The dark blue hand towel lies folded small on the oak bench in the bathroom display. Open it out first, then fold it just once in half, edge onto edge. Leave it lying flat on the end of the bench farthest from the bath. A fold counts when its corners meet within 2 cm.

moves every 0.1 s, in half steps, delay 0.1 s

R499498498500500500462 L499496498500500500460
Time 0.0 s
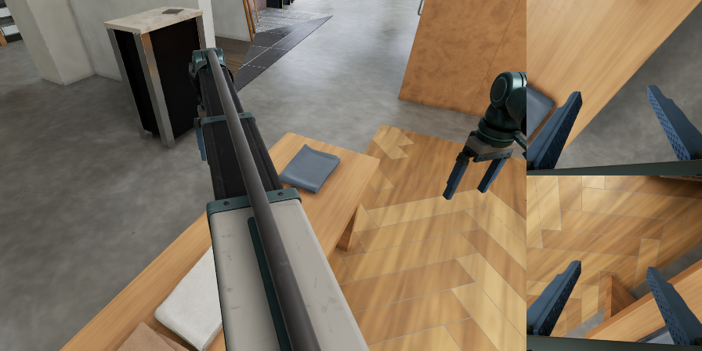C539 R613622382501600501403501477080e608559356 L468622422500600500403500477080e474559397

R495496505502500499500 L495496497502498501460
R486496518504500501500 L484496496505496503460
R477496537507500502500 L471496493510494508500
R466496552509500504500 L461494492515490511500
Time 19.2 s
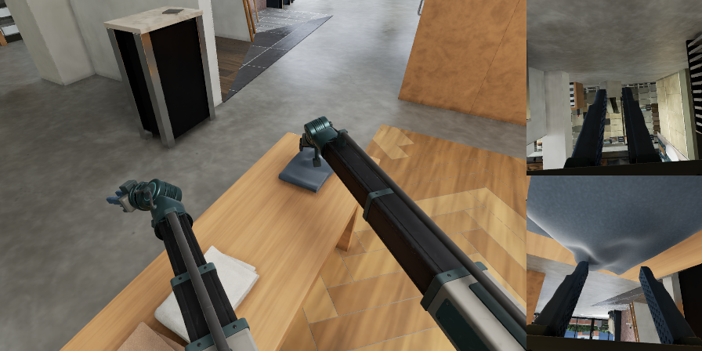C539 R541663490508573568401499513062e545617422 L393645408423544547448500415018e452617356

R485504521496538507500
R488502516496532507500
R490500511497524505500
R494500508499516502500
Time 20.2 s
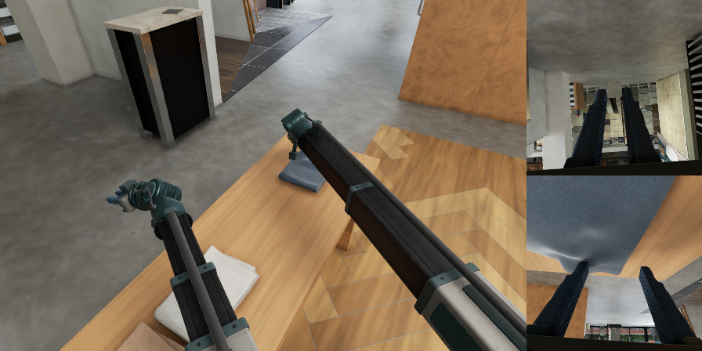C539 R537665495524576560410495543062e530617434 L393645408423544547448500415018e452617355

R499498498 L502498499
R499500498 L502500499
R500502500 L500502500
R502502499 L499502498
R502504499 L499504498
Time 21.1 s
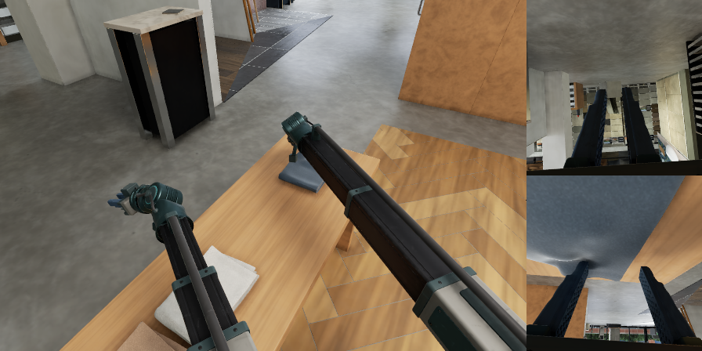C539 R537668496524576560410495543062e530620434 L393648408423544547448500415018e452620355

R499506498 L500506500
R499504498 L499506498
R500504500 L499504498
R500504500 L499504498
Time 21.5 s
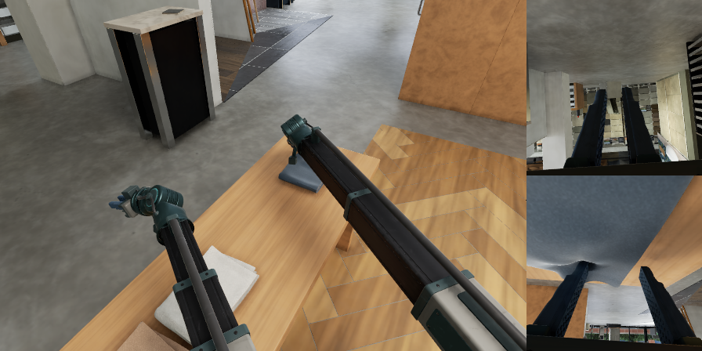C539 R537670495524576560410495543062e530622434 L393650408423544547448500415018e452622356

R502504499 L502502499
R502502499501502502500 L502502499
R500494500500500500500 L500494500
hold
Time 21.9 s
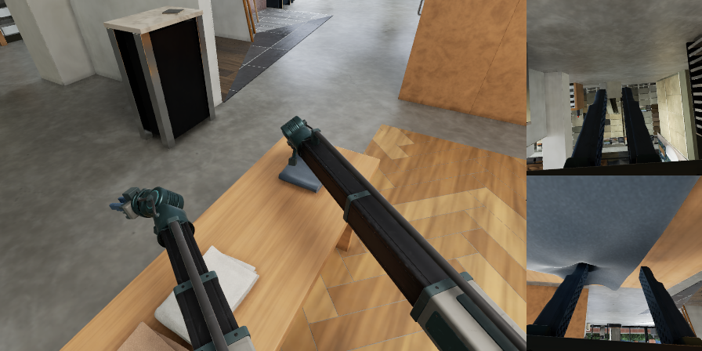C539 R537671495525576560410495543062e530623434 L393651408423544547448500415018e452623355

hold
hold
hold
R503496497501500502491
R507496496501500502479
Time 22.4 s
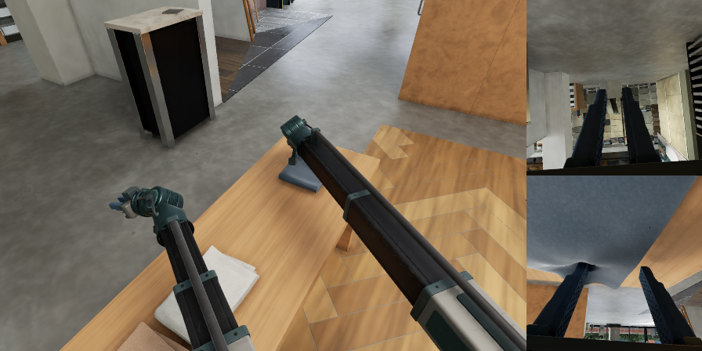C539 R537671495525576560410496543062e529623434 L392650408423544547448500415018e452623356

R509496496
R511496495500500500469
R511496495
R511496495500500500490
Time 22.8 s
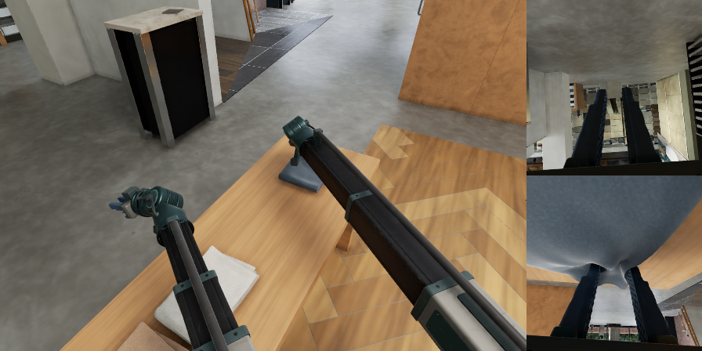C539 R539671494525576560410496542031e531623433 L392650408423544547448500415018e452623356

R513496495501500502490
R513496495501500502490
R513498495500500500490
R509498496500500500493
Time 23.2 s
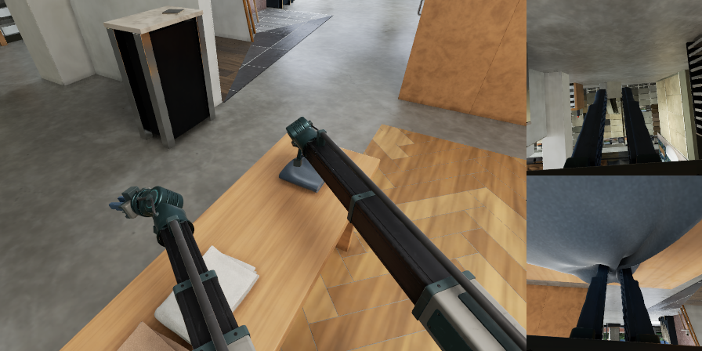C539 R541670493524576560409495542013e533623431 L392650408423544547448500415018e452623356

R509498496500502500494
R507496496500502500495
R508498498500500500495
hold
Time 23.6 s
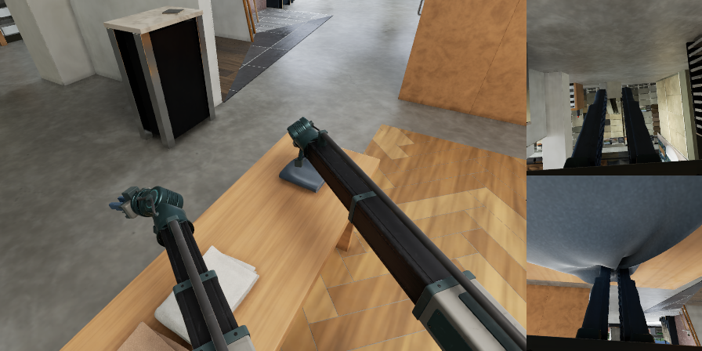C539 R542670493525576560410495543009e534623431 L392650408423544547448500415018e452623356

R504498499
hold
hold
R502492499 L501492498
R502478499e501482502 L501478498e500482500
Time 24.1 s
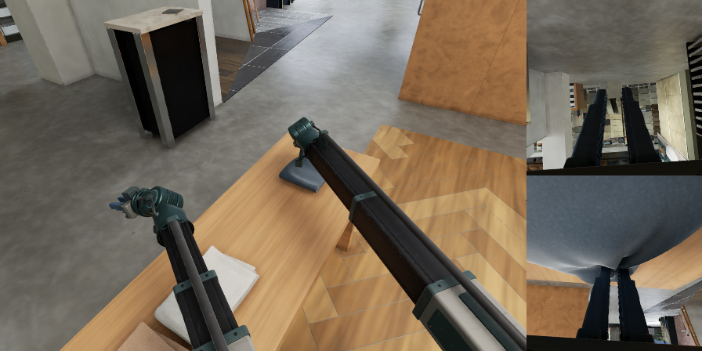C539 R542670493524576560409495542008e534623431 L392650408423544547448500415018e452623356

R502462499e501466502 L499460498e500466500
R502450499e501456502 L500450500e501456502
R502452499e501456502 L500452500e499456502
R502464499e501468502 L502464499e501468502
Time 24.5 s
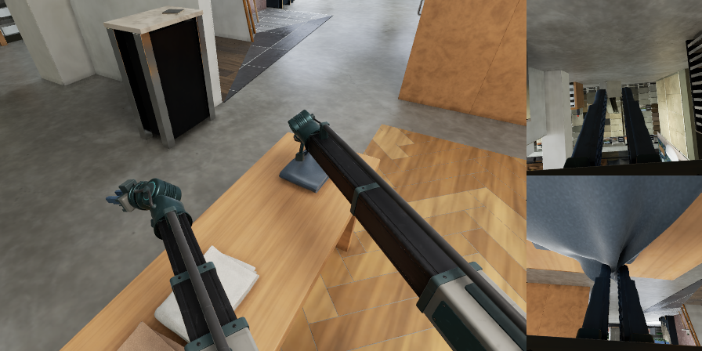C539 R542663493524576560410496542008e534617431 L392643408423544547448500415018e452617355

hold
hold
hold
hold
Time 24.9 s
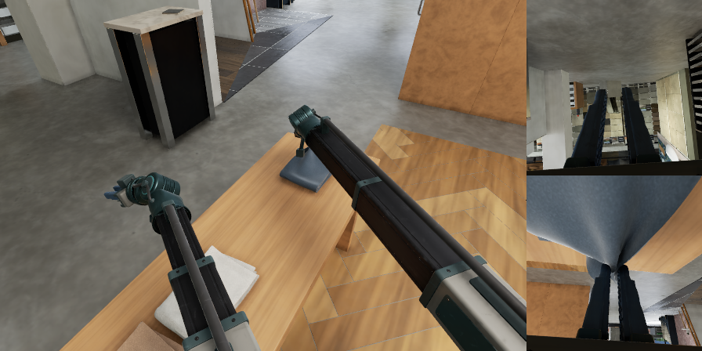C539 R542661493524576560410496542008e535613431 L393640408423544547448500415018e452613355

hold
R496486493505500495500
R492474486509500487500
R485458475518502483500
R481446466527502485500
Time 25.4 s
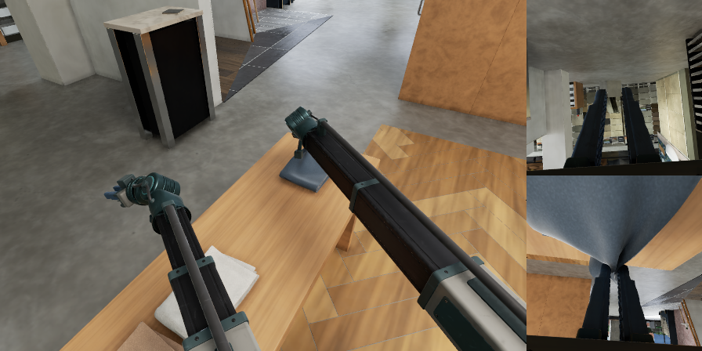C539 R541659492528573562409498542008e532613428 L393640408423544547448500415018e452613355

R470432450535500483500
R463426437537500482500
R456430425531500486500 L499496498
R452444420526500489500
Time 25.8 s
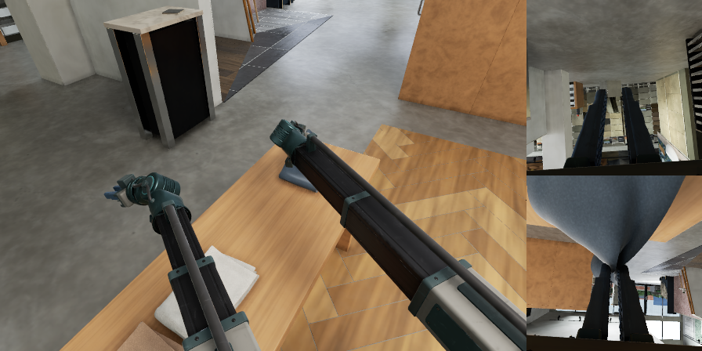C539 R534645480537551577410500543008e523613411 L393640408423544547448500415018e452613355

R448456412518500491500
R447466408514500492500
R445474407511500495500
R445482409
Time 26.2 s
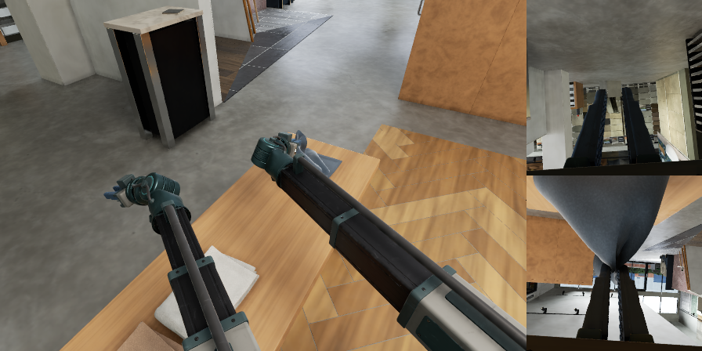C539 R524638464539540583409500543008e513613390 L392640407423544547448500415018e452613355

R445494409500498500500
R445508407494496502500
R447526408487494505500
R452542413480492509500
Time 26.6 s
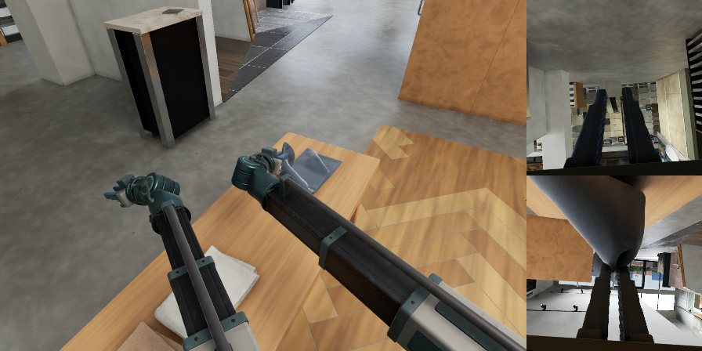C539 R512637445538539584409500541008e504613372 L392640407423544547448500415018e452613355

R456554419472492511500
R456560420468492512500
R460564426464492513500
R466564434462494514500
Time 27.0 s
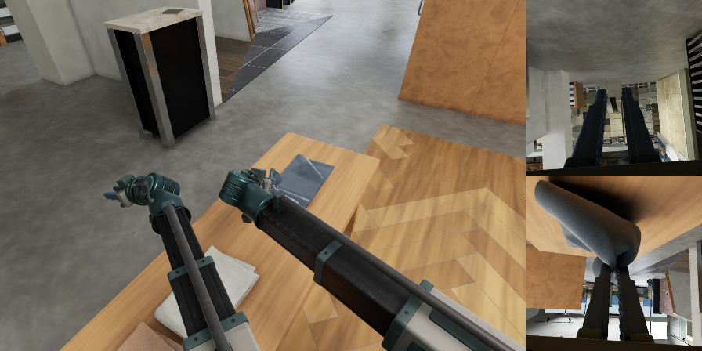C539 R501649425529558576407500536008e500613360 L392640407423544547448500415018e452613355

R474558447464496513500
R479550458468496512500
R487536472474496511500
R493524481481498507500
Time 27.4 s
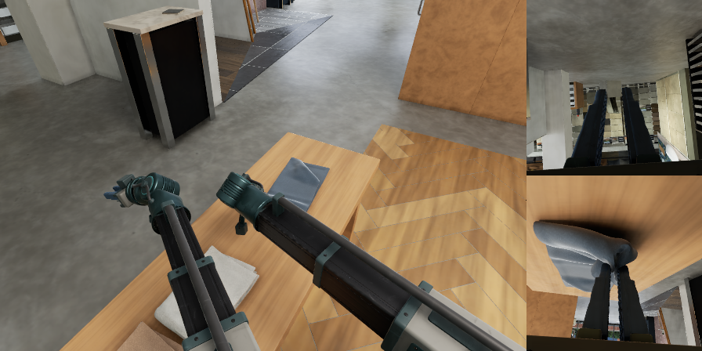C539 R496661415521577560406500533008e500613358 L392640407423544547448500415018e452613355

R497512490489500505500
R499502496
hold
hold
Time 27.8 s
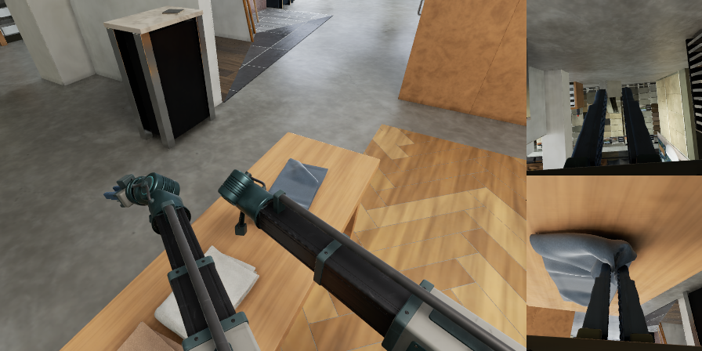C539 R495664413519581555406499533008e500613360 L392640407423544547448500415018e452613355

R500496500500498500500
hold
R498498499498492501500
R491498498498486499500
R485500500498476501500
R479502499496466501500
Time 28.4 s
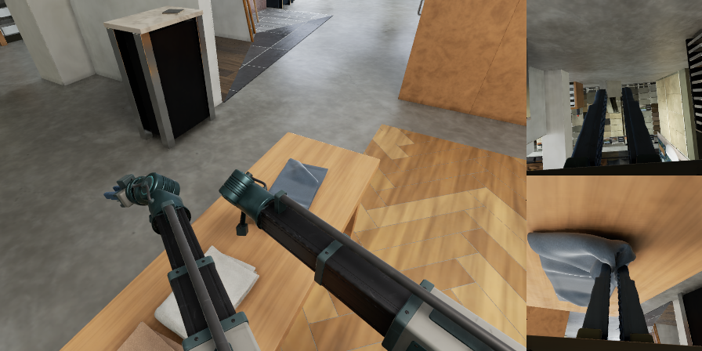C539 R494664413517582555404500528008e501613360 L392640407423544547448500415018e452613355

R475502500494458502500
R469504500494452502500
R471502499494456502500
R477500500496462501500
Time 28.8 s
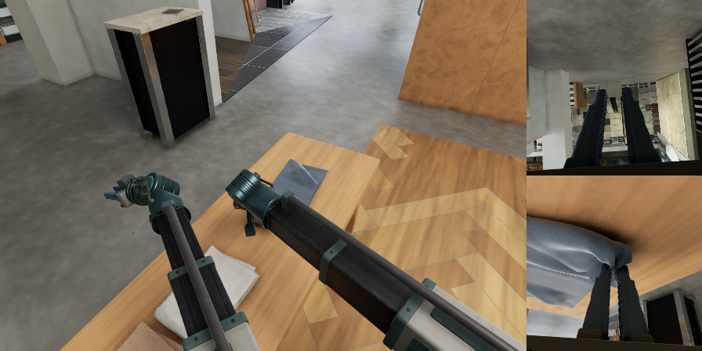C539 R489665414501584555400501501008e505613360 L392640407423544547448500415018e452613355

R484500500496472501500
R487498499498480501536
R491496496501488502500
R494492493504494501500
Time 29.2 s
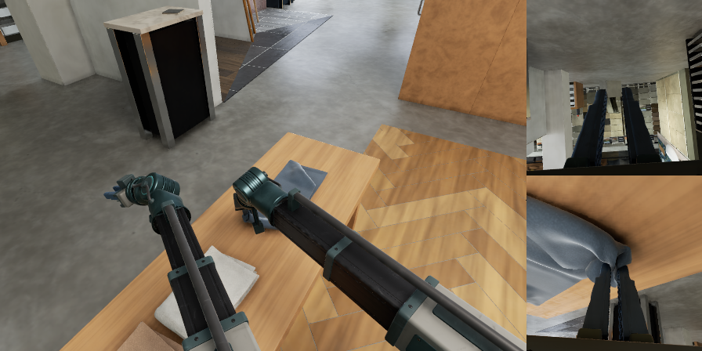C539 R485666414490585552402500480008e508613361 L392640407423544547448500415018e452613355

R494488491507496502500
R491484490511496503500
R494484491509496504500
R494488493507496502500
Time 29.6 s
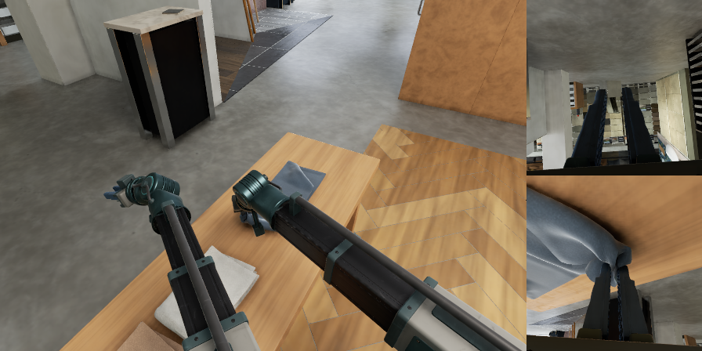C539 R484665413487583554403500477008e508613358 L392640407423544547448500415018e452613355

R497492497
hold
hold
hold
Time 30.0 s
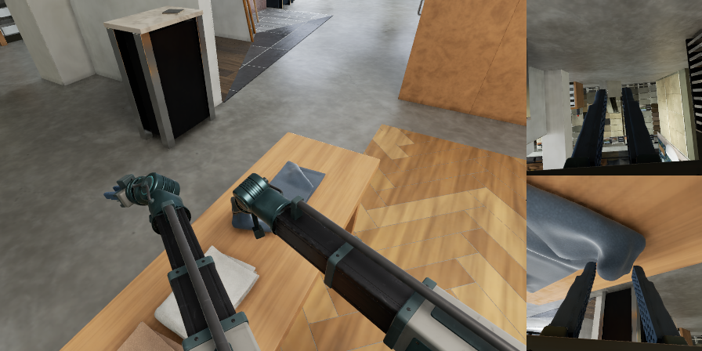C539 R483663412485580558403500475044e508613356 L392640407423544547448500415018e452613355

hold
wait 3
R501482498511496503500
R503466495522490507500
R510452491529482509500
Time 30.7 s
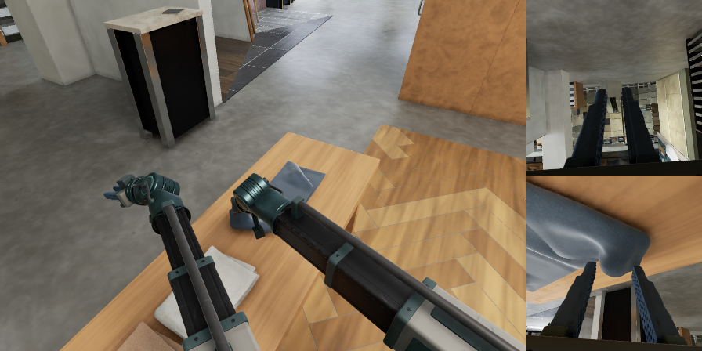C539 R482663412485580558403500474044e509613355 L392640407423544547448500415018e452613355

R517446495532474510500
R544454511525466510500
R568470532515462509480 L508496500
R579480548508464506500 L541500498499500498500
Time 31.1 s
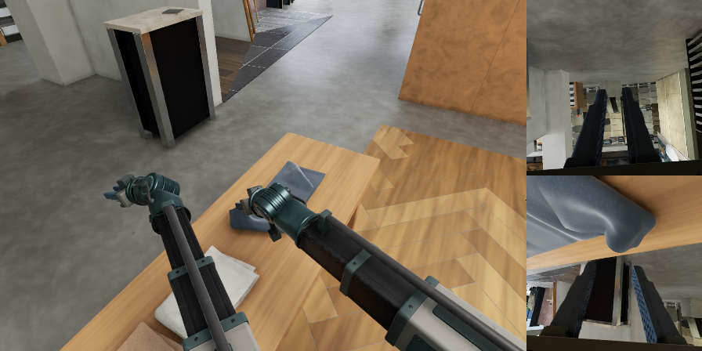C539 R485654411470566569408501460044e523613348 L392640407423544547448500415018e452613355

R575488551503468503500 L580506496497500497500
R568494553501470502500 L608510494497500495500
R559500553499472498500 L621512497496500493500
R555504554497472497500 L628514500496500493500
